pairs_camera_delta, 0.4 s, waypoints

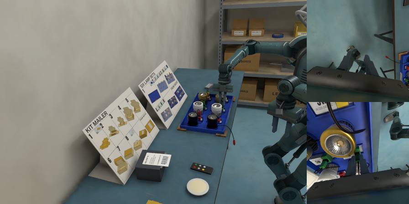R 417 8 1498, -3 98 19, 92 10 -38, 12. L 517 121 1001, 10 88 47, -60 -32 73, 39. Base. Camera 1605, -10 -88 -47

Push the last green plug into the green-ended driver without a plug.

R: position x=+2 y=+11 z=+6 rotation rx=+0.1 ry=+0.1 rz=-0.2 grip=-12 | L: position x=-1 y=+0 z=+0 rotation rx=+0.0 ry=+0.0 rz=-0.1 | base forward=+0 left=+0 turn_left=+0.0
